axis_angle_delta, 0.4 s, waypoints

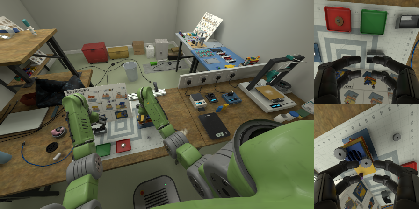R 550 -51 110, 6 13 -99, -90 44 0, 29, tips 19 -23 130, 18 22 130, -18 21 130, -18 -22 130. L 543 251 141, 0 -4 -100, 2 100 -4, 22, tips 18 19 131, 18 -19 131, -18 -19 131, -18 19 131. Base. Camera 107 -22 789, 60 -19 -78, -29 -96 0

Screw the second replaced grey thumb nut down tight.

right position: -1.6 -0.1 0.0; rotation: 0.00 0.00 1.00 56.1; gripper: 2.9; thumb: 0.0 0.0 0.0; index: 0.0 0.0 0.0; middle: 0.0 -0.1 -0.1; ring: 0.0 0.0 0.0
left position: 0.0 0.0 0.0; rotation: 1.00 0.08 0.02 0.1; gripper: 2.2; index: 0.0 0.0 0.0; middle: 0.0 0.0 0.0; ring: 0.0 0.0 0.0
base: 0.0 0.0 0.0
